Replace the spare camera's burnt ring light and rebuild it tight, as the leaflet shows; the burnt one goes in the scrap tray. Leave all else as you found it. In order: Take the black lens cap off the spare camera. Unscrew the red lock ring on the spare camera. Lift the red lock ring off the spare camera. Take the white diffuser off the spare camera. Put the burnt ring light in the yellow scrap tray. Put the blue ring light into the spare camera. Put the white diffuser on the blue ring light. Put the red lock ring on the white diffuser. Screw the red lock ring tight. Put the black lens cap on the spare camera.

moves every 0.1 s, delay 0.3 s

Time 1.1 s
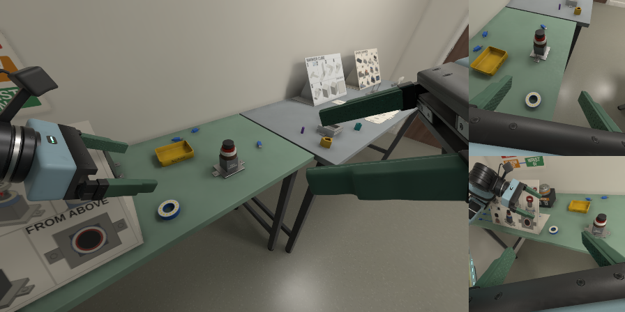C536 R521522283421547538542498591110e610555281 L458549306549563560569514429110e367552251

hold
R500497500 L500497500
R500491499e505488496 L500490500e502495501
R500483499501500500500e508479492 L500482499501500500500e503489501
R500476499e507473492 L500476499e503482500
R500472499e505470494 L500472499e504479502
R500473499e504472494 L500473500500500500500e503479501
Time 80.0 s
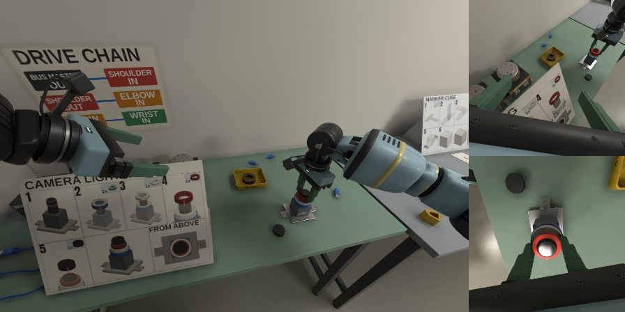C536 R558611341500600500465500594043e612561285 L457553320549563560569514429110e369558260

R500502500500552500500
R500502500500552500500
R500502500500553500500
R500502500500554500500
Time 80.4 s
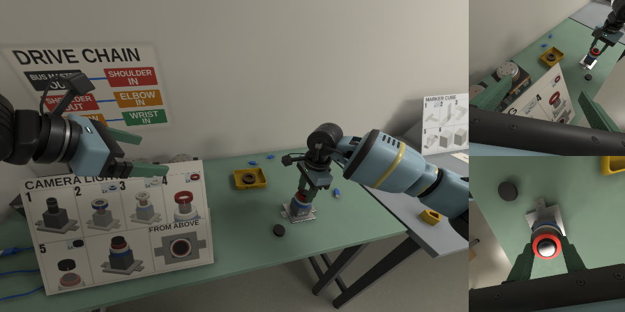C536 R558611341500600500504500600043e611562285 L457553320549563560569514429110e370558260

R500502500500554499500
R500502500500553499500
R500502500500552500500
R500502500500553499500
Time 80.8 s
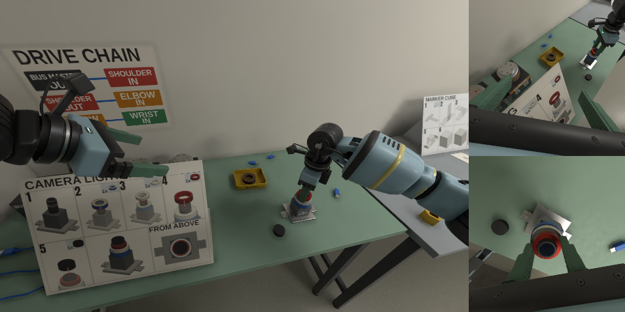C536 R558611341500600500573500568043e611564285 L457553320549563560569514429110e370558260

R500502500500553499500e499502500
R500502500500553499500
R500502500500553499500
R500502500500554499500
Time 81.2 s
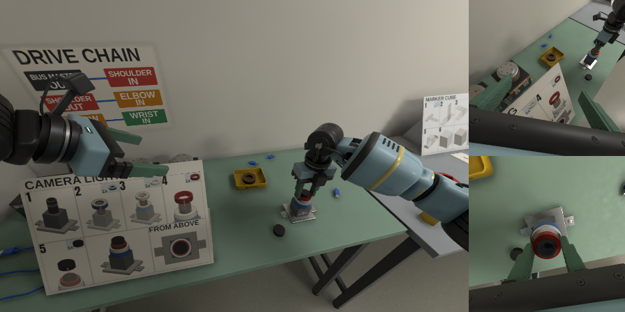C536 R558611341499600500600501498043e611566285 L457553320549563560569514429110e369558260

R500502500500553499500
R500502500500553499500
R500502500500553499500
R500502500500554499500
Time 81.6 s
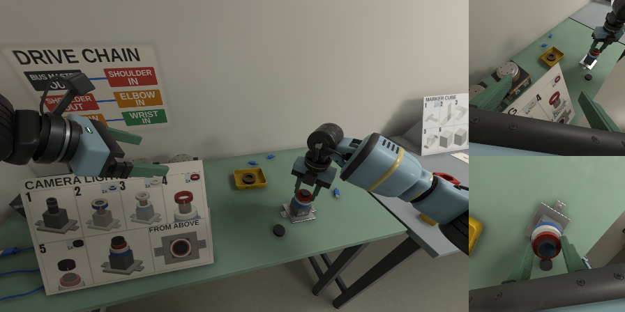C536 R558611341499600500577501436043e610567285 L457553320549563560569514429110e369558260

R500502500500553499500
R500502500500549499510
R500502500499532499500
hold
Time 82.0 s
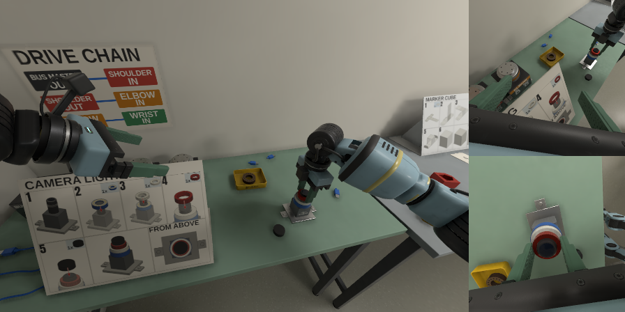C536 R558611341500600501500501400043e609571284 L457553320549563560569514429110e369558260

R500500500500502500500
hold
hold
R500500500500478500500
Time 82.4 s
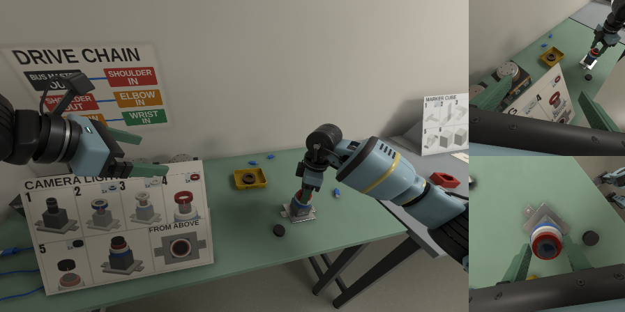C536 R558612341500600500463500407053e608572284 L457553320549563560569514429110e370558260

R500500500500455500500
R500500500500447500500
R500500500500446500500
R500499500500446501500
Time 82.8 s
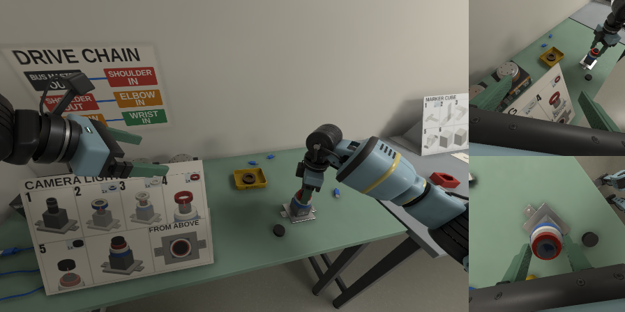C536 R558612341500600500484500401053e609571284 L457553320549563560569514429110e369558260

R500499500499446501500
R500500500500446500500
R500500501500446500500
R500500500500447500500
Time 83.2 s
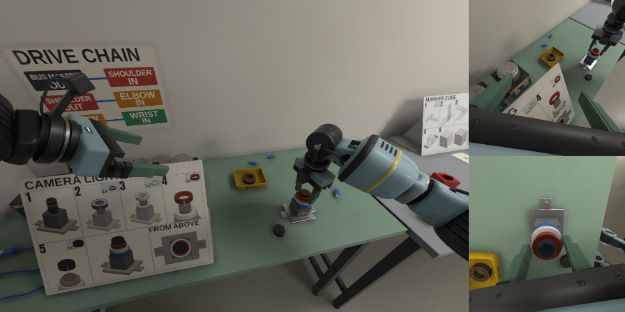C536 R558612341500600500551500414053e610569285 L457553320549563560569514429110e369558260

R500500500500447500500
R500500500500447500500
R500500500499446501500
R500500500499446501500
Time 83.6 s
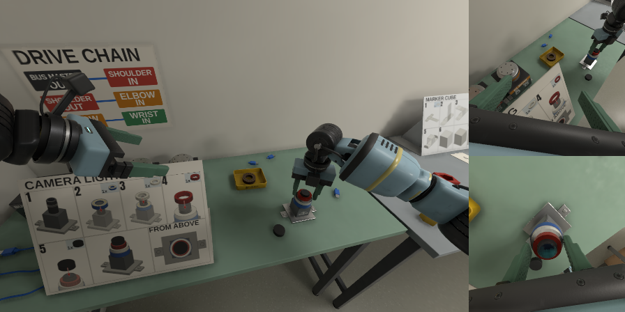C536 R558612341500600500597500476053e610567285 L457553320549563560569514429110e369558260

R500500500500447500500
R500500500500447500500
R500500500500446500500
R500499500500446501500
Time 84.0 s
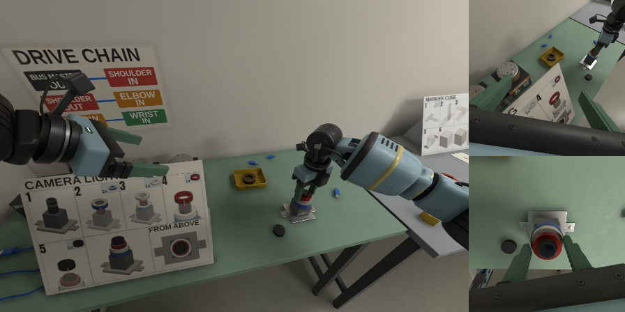C536 R558611341500600500579500561053e611564285 L457553320549563560569514429110e369558260

R500500500500446501500
R500500500500446500500
R500500500500447500500e501492501
R500500500499446500500
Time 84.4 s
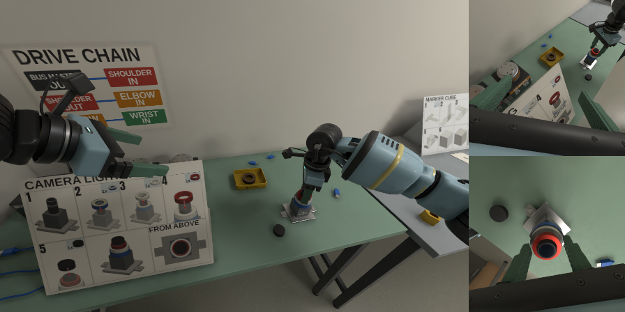C536 R558611341500600500512500599053e611563285 L457553320549563560569514429110e369558260

R501499500499447500500
R500500500500446500500
R500500500500446500500
R500500500500446500500
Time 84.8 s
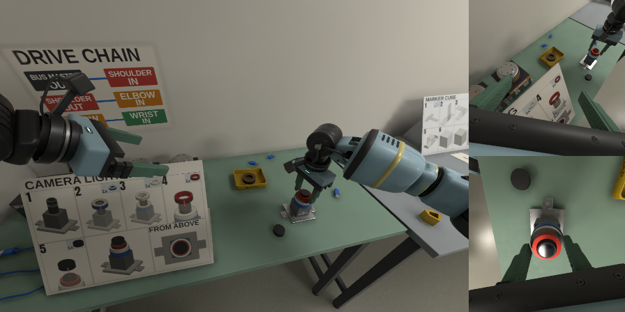C536 R558612341500600500437500578053e612560286 L457553320549563560569514429110e369558260

R500500501500446500500
R500500500499446500500
R500500500499450500500
R500500500500469500500
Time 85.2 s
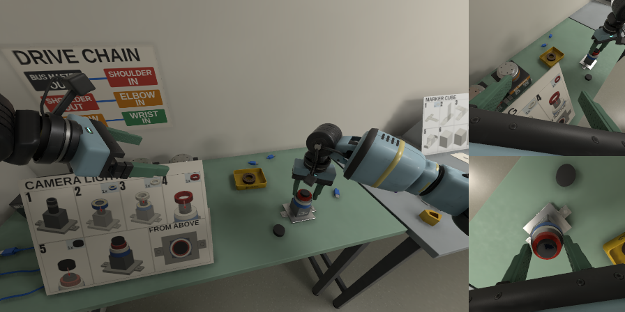C536 R558612341500600500402500520053e612559286 L457553320549563560569514429110e369558260

R500500500500489500500
hold
R500500500500500500479
hold
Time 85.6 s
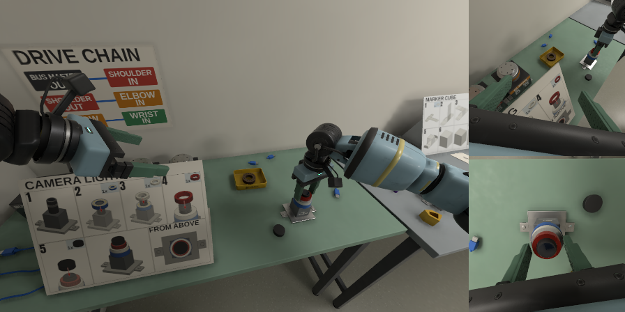C536 R558611341500600500411501454053e612558286 L457553320549563560569514429110e369558260

hold
hold
hold
hold
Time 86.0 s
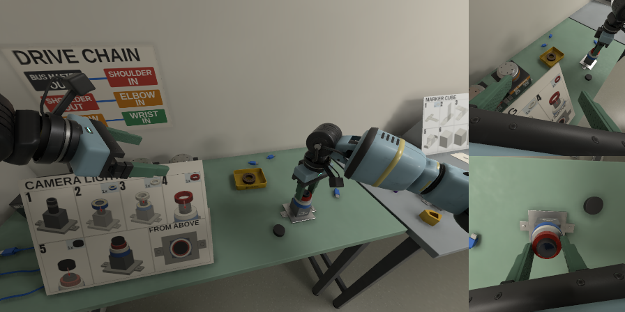C536 R558611341500600500412500453044e612558286 L457553320549563560569514429110e369558260

R500500500500522500500
R500500500500544500500
R500500500500554500500
R500500500500554500500
R500500500500554500500
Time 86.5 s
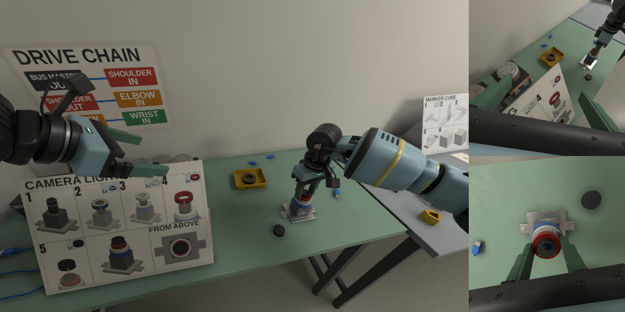C536 R558611341500600500401500483044e612559286 L457553320549563560569514429110e369558260

R500500500501553500500
R500500500500553500500
R500500500500554500500
R499500500500555499500e500500500
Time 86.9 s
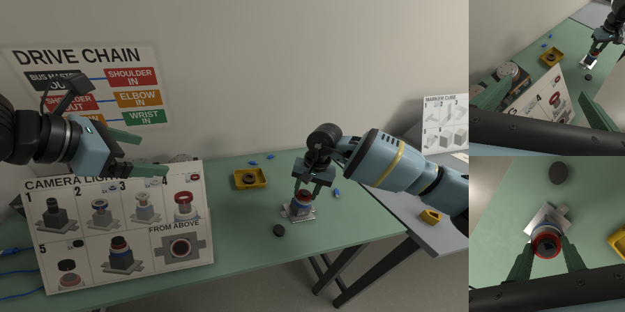C536 R558611341500600500414500550044e611560286 L457553320549563560569514429110e369558260

R499500500500554499500
R499500500500553499500
R499500500500554500500
R499500500500554500500
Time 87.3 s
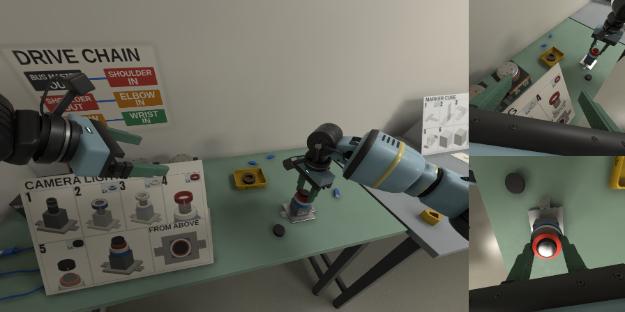C536 R558611341500600500485500599044e611561285 L457553320549563560569514429110e369558260

R499501500500553500500
R499501501500554500500
R499501501500554499500
R499501501501554499500
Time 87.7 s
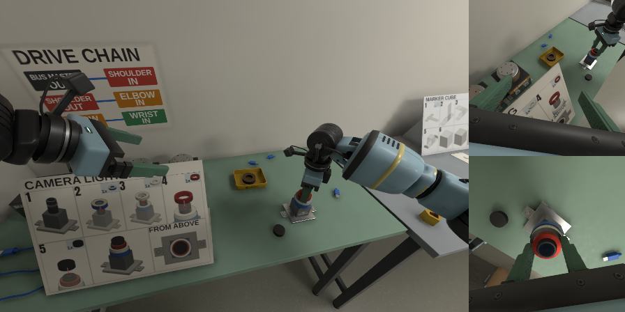C536 R558611341500600500560500580044e611563285 L457553320549563560569514429110e369558260

R500501501501554499500
R500501501501554499500
R500501501501554499500
R500501501501554499500
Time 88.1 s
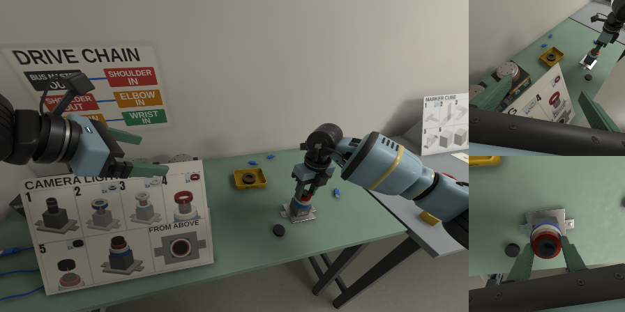C536 R558611341499600499599501513044e611565285 L457553320549563560569514429110e369558260

R500501501500554499500
R500501501500554499500
R500501501500553499500
R500501501500554499500e498502501
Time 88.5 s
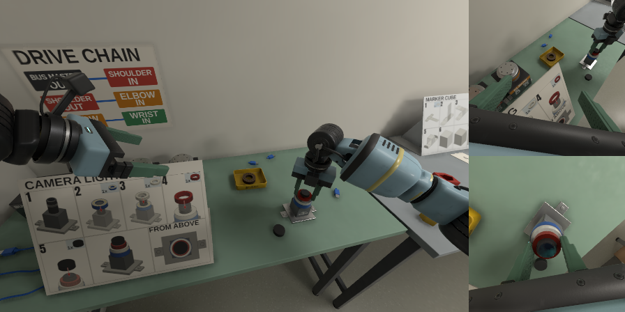C536 R558611341499600500578501438044e610568285 L457553320549563560569514429110e369558260

R501501500500554499500
R501501500499554499500
R501501500499551499510
R500501500499532499500
